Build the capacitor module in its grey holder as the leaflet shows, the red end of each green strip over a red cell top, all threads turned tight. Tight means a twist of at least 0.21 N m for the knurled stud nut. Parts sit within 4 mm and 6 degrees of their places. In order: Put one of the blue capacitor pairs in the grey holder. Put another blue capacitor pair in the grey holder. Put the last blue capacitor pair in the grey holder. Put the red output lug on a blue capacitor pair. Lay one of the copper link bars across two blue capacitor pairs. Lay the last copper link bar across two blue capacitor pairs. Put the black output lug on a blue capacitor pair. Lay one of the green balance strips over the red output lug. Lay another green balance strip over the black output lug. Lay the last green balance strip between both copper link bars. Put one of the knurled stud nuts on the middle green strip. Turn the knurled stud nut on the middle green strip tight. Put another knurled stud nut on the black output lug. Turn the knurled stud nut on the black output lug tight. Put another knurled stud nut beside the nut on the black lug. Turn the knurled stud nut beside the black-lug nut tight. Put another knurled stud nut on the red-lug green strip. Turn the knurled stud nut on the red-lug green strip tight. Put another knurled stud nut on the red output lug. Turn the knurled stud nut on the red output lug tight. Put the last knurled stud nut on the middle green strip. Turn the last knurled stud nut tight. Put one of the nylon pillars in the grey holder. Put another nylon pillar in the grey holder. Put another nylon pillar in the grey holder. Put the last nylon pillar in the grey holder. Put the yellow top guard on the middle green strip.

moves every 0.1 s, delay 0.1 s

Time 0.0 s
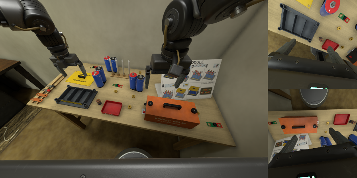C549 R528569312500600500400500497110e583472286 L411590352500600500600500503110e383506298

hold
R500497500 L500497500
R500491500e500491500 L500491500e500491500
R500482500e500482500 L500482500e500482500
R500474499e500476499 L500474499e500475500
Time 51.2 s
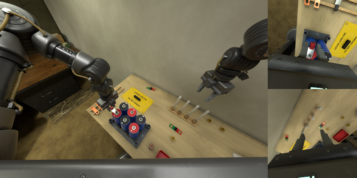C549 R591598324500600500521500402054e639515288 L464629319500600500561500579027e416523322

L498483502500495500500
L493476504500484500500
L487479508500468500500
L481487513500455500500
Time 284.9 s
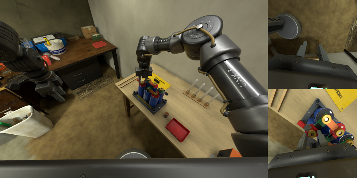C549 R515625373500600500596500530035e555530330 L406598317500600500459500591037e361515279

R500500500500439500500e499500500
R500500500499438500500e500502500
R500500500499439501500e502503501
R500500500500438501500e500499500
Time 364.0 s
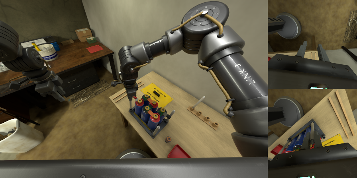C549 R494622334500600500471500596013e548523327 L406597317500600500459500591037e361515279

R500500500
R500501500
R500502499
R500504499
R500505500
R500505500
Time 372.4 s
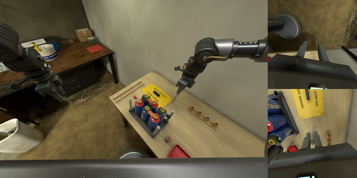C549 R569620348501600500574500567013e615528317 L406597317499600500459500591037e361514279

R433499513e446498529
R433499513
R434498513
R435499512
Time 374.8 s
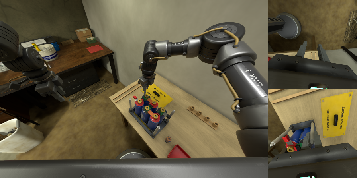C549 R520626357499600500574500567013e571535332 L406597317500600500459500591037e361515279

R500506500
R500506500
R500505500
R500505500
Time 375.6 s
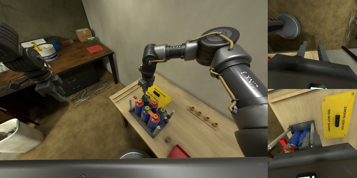C549 R520631357500600501574500567013e571538332 L406597317500600500459500591037e361515279

R500505500
R501504500
hold
hold
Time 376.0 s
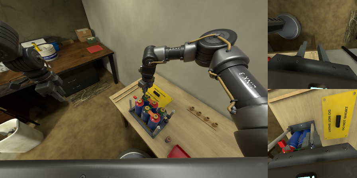C549 R520633357499600501574500567013e571539333 L406597317500600500459500591037e362515279

R500501499500500500511
hold
hold
R500501500
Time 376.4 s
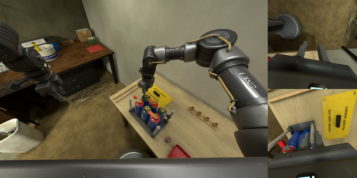C549 R520633357499600501574500567024e571539333 L406597317500600500459500591037e361515279

R500492500
R500477500e500482497
R506463504e504470494
R516456510e511468492
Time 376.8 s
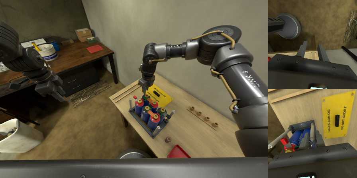C549 R520625357499600501574500567024e572533331 L406597317500600500459500591037e361515279

R528472517500501500500
R537501523499502500500
R542531526499502499500
R539548526499502499500
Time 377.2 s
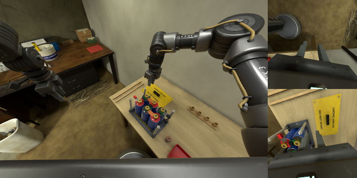C549 R533622366500600500576500565024e579531331 L406597317500600500459500591037e361514279

R536554524500502500500
R534555522501502500500
R531548519
R524538515
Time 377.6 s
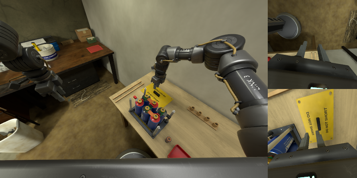C549 R547644375500600499577500564024e581546332 L406597317500600500459500591037e361514279

R515524510
R507512505500501500500
hold
R500500500
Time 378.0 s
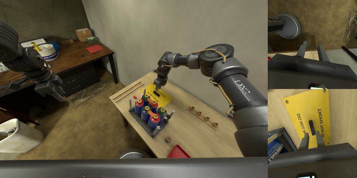C549 R551650378500600499578501563024e581551332 L406597317500600500459500591037e361514279

R500500499
hold
hold
hold
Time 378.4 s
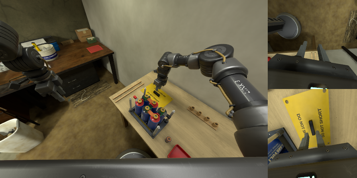C549 R551650378500600500578500563024e581551332 L406597317500600500459500591037e361514279

hold
hold
R499513500500500500510
R499527500
R499537499
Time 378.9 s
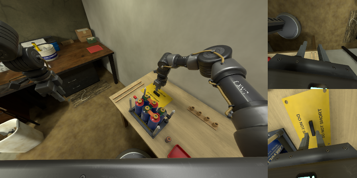C549 R551655378500600499578500563033e580555333 L406597317500600500459500591037e361514279

R500536501501500500500
R500528500
R500517500
R500507500
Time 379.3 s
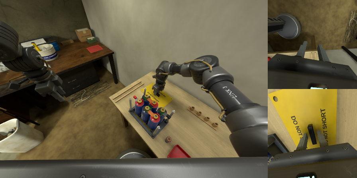C549 R551667378500600500578500563034e577563332 L406597317500600500459500591037e361514279

hold
hold
R500500500500500500466
hold
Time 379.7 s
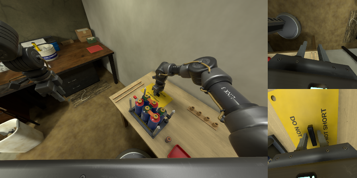C549 R551667378500600500578500563029e577564332 L406597317500600500459500591037e361514279

hold
hold
R500497499
R500487498
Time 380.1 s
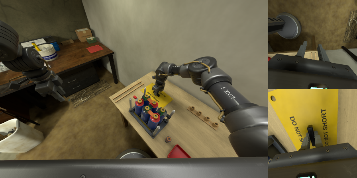C549 R550667378500600500578500563016e577564332 L406597317500600500459500591037e361514279

R499473496
R496456492
R494445488500499500500
R493439486e516452496
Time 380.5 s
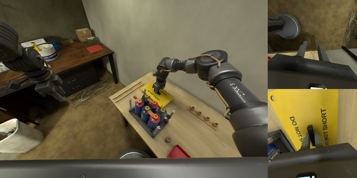C549 R549652375500600501577499563016e583552332 L406597317500600500459500591037e361514279

R493438485
R492438484
R492439483
R490444477499499500500
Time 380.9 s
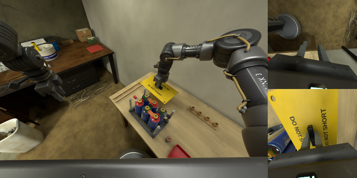C549 R546628369500600501577499564016e588534329 L406597317500600500459500591037e362514279

R486449469
R480463458499499500500
R476477450500499500500e502475492
R474490444499498500500e494479495
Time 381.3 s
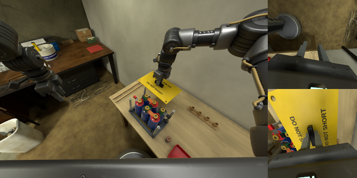C549 R539613354500600501576499565016e590523326 L406597317500600500459500591037e361514279

R474497443e490485498
R474504444499498500500e486496502
R476507448e483501504
R481509458499499500500e482503505
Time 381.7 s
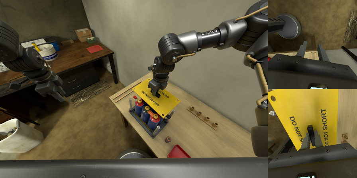C549 R530613332500600501575499566016e586520326 L406597317500600500459500591037e361515279

R486508470
R493505484
R497502493
hold
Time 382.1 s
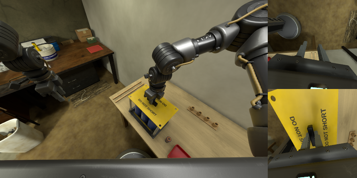C549 R527616323500600500575500567016e582521327 L406597317500600500459500591037e362514279

R500500499
hold
hold
hold
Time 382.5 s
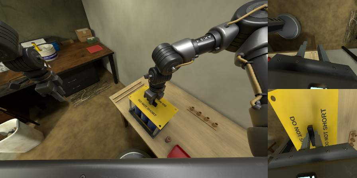C549 R526616323500600500575500567016e581521327 L406597317500600500459500591037e361515279

R499499501
R499500501
R499501501
R499503501
R500504500
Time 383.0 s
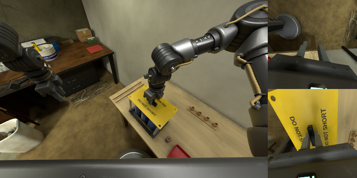C549 R526617323500600500575500567016e581521327 L406597317500600500459500591037e361515279

R500505500
R500504500
R500504500
R500504499
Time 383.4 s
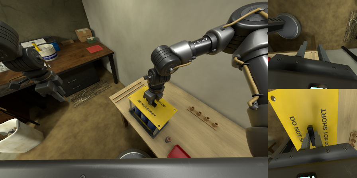C549 R526619324500600500575500567016e580523328 L406597317500600500459500591037e361514279

R500505499
R500504500
R500504500
R500503500
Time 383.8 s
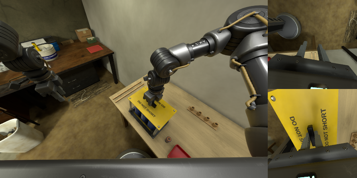C549 R526621324500600500575500567016e580525328 L406597317500600500459500591037e361514279

hold
hold
R500501499500500500540
R500501500500500500540
R500501500500499500540
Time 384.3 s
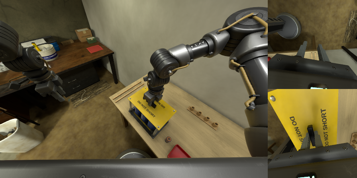C549 R526621324500600500575500567016e580525329 L406597317500600500459500591037e361515279

R500501500500499500540
R500500499500500500528
hold
hold
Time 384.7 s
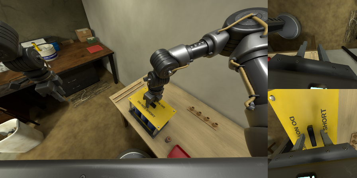C549 R526622323500600500574500567060e580525329 L406597317500600500459500591037e361515279

hold
R500493500
R500481501
R507469500
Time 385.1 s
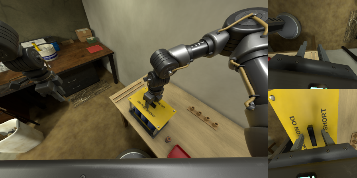C549 R526620323500600500574500567060e581523328 L406597317500600500459500591037e361515279

R520461498
R535462496e539469477
R546470495
R547479495
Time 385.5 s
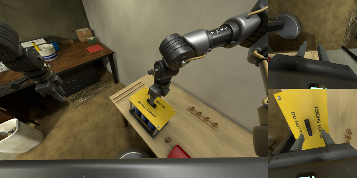C549 R535606323500600501574500567060e595512320 L406597317500600500459500591037e362515279

R538486497
R524492498
R510496499
hold
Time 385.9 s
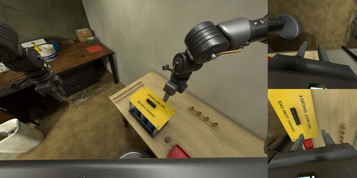C549 R548600322500600500574500567060e606511314 L406597317500600500459500591037e361515279

hold
hold
hold
hold
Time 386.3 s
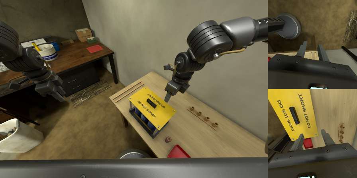C549 R549600322500600500574500567060e606511314 L406597317500600500459500591037e362515279

hold
hold
hold
hold
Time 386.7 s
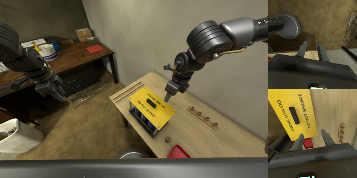C549 R549600322500600500574500567060e606511314 L406597317500600500459500591037e362515279

hold
hold
R500500500
hold
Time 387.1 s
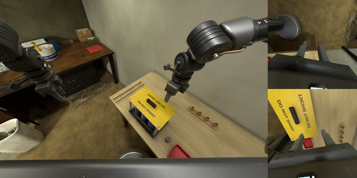C549 R548600322500600500574500567060e606511314 L406597317500600500459500591037e361515279

done
